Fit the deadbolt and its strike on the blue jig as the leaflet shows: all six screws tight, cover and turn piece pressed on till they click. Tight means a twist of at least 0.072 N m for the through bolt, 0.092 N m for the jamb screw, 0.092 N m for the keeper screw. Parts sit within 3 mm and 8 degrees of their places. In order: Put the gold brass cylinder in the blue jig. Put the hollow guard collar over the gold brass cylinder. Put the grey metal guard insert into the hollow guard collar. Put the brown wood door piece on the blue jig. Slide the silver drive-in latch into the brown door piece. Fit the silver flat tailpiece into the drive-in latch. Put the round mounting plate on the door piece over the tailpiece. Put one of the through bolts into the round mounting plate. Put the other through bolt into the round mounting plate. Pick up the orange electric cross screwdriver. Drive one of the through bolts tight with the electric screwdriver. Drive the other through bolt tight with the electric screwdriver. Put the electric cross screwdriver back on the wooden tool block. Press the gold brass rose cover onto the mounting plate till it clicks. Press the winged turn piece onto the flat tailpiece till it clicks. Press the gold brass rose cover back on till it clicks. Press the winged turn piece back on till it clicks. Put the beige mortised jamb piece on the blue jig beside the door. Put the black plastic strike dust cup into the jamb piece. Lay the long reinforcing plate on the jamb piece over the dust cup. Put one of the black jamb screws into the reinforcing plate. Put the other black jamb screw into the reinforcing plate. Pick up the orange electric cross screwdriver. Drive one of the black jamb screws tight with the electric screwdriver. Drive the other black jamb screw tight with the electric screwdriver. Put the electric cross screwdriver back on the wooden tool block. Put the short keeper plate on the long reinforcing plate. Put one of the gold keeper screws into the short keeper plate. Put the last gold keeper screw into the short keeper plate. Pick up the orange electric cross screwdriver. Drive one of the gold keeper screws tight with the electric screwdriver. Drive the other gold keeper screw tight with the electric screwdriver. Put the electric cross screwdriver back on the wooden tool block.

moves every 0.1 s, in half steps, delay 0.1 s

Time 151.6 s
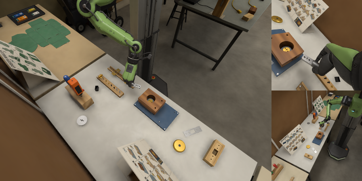C558 R495671370500600505459505409010t515529624i516563625m507545563r490543556e446586419

R488482510494528502500
R487480512492528502500
R486480517493528504500t501519494i503481493
R490480520495526504500t502521493i504480492
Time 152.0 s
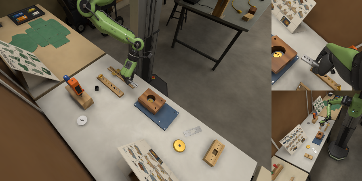C558 R492667372500600501441501419010t515529624i515562625m507545563r490543556e446587420

R490482522494524502500
R491482524494520502500
R495486523496516501500
R499490517498510501500t502523492i502479491
